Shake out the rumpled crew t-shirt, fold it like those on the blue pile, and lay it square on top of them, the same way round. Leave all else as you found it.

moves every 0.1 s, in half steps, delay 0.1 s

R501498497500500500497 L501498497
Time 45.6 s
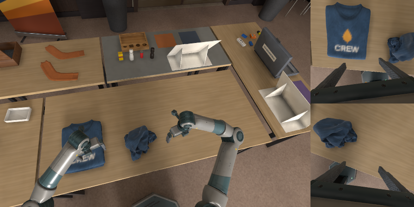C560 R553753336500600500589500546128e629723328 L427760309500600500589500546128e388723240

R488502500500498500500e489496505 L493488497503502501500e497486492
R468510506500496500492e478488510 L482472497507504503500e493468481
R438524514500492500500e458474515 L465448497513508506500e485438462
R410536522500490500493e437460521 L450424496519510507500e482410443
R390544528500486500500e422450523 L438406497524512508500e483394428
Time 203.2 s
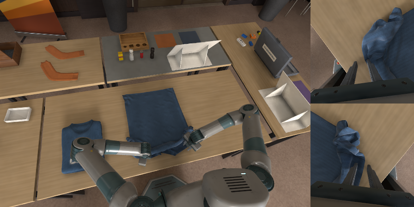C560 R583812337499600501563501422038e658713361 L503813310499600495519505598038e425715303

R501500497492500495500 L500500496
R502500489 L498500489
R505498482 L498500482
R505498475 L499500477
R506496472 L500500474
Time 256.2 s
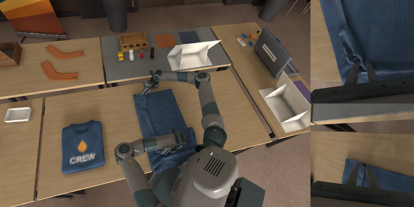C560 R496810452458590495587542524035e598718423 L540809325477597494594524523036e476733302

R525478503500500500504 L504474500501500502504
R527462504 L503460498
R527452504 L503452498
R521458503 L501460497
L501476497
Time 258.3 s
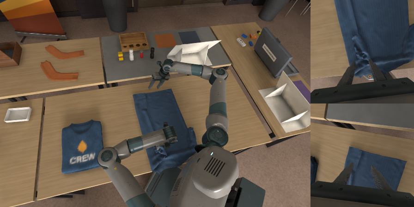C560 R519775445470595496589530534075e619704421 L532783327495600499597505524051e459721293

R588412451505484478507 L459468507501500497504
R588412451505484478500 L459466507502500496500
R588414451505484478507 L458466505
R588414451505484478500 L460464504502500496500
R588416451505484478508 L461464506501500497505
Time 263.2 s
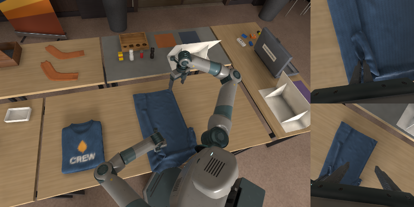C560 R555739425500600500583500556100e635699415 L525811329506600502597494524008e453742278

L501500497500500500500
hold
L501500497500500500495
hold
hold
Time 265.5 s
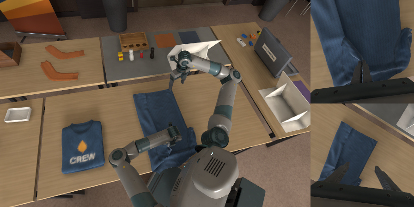C560 R555739425500600500583500556100e635699415 L549802336505600501597495524004e470738296

L522534505
L513522501
hold
hold
hold
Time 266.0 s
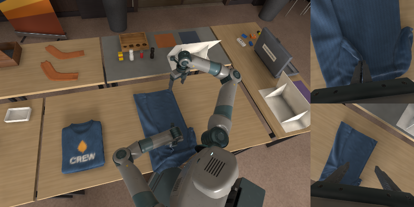C560 R555739425500600500583500556100e635699415 L553807337505600501597495524004e474741297

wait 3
L503506498
L504512500500500500514
L504512500500500500508
L503508498
hold
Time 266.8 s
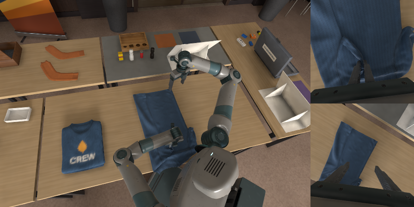C560 R555739425500600500583500556100e635699415 L553809337505600501597495524012e475742297

hold
hold
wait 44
L501498497500500500510
hold
hold
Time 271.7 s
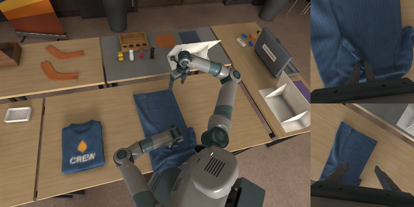C560 R555739425500600500583500556100e635699415 L553809337505600501597495524023e475742297

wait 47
L502498499
L511498502503500493500
L523498507505498485503e499524487
L542492514507498477500e498532482
L552484519508500471505e501534483
L546462523507500474500
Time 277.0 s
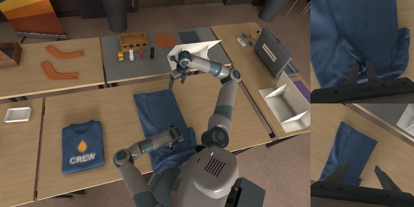C560 R555739425500600500583500556100e635699415 L556809338511599503596488525025e474745296

L531442523504500481506
L506428520502500492500
L485424517500500500505
L470424512499500506500
L462424510498500508506
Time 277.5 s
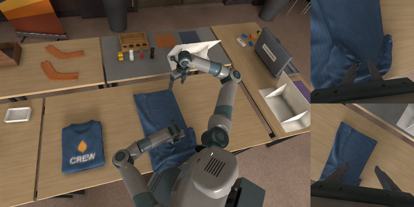C560 R555739425500600500583500556100e635699415 L561799343522597505594477524041e474743296

L459424510499500510500
L457422511498500511505e490444514
L457422511498500511500
L454424510498500511506
L456424509498500511500
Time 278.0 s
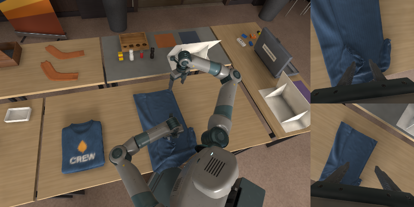C560 R555739425500600500583500556100e635699415 L553784346516599504596483524052e471732299

L456426509496500509500e488426510
L462436508498500508500e488430508
L470448505497500507500
L481466503
L490482499499500503505
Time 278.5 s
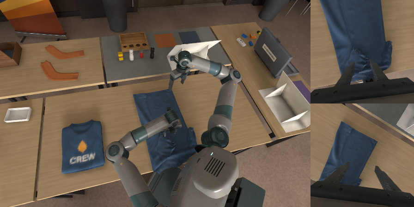C560 R555739425500600500583500556100e635698415 L545771348510599503596489524058e468719300

hold
hold
L501498497500500500497
hold
hold
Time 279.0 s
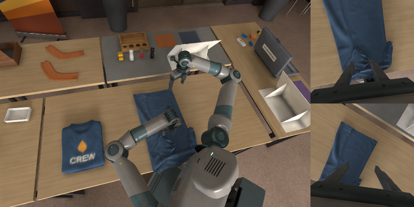C560 R555739425500600500583500556100e635698415 L543769348509600502596491525060e468716300

hold
L500508496500494500496
L498518494499486498487
L494534490498476497500
L492544488498468494491
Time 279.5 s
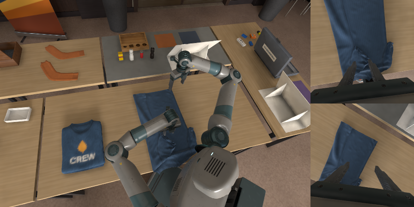C560 R555739425500600500583500556100e635698415 L543771348510600502595490529047e468717300

L490550485497462492500
L489554486497458492491
L490556485496458493500
L490556485496458493491
L490558485495458492500
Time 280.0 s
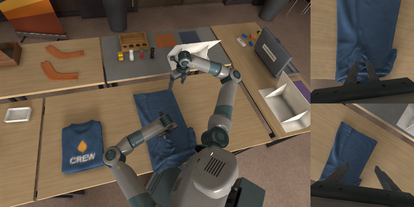C560 R555739425500600500583500556100e635698415 L541781346514599503584487553020e464726296

L493558485495458492490
L490558485496458493500
L493558485496458493491
L491554487497458492500e491560463
L490554488497460492500
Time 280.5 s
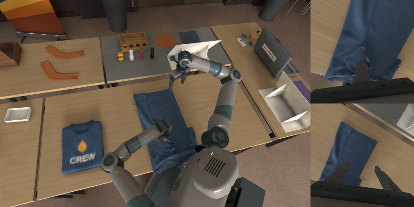C560 R555739425500600500583500556100e635698415 L539793343518598504565485575000e461736290

L494566490498470489500
L495578492500480488500
L500578496501490487500
L501566497502496489500
L503542498
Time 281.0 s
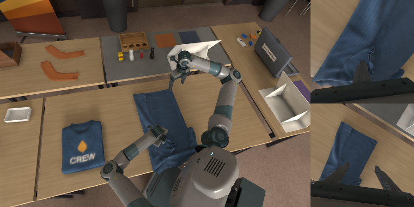C560 R555739425500600500583500556100e635698415 L538807342524597506550482585000e460748281

L501522497502500496500
hold
hold
hold
L506498506
L512496516501500497500
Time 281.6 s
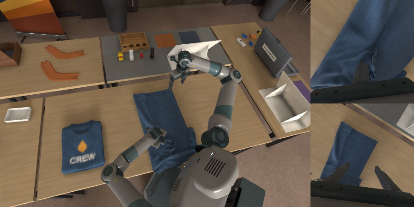C560 R555739425500600500583500556100e635698415 L538811342527596507549480585000e460752278

L521496529
L526496540501500494500
L530498547501500494500
L531498549503500493500
L534500550503500493500
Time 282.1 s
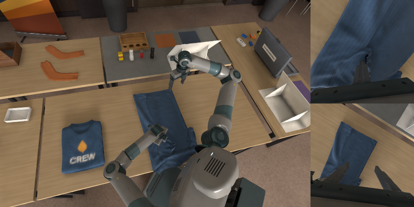C560 R555739425500600500583500556100e635698415 L542811348529595507549479585000e464752282

L536498548503500493500
L531486544
L525472539502500496500
L512458526503504501500
L500448514502510503500
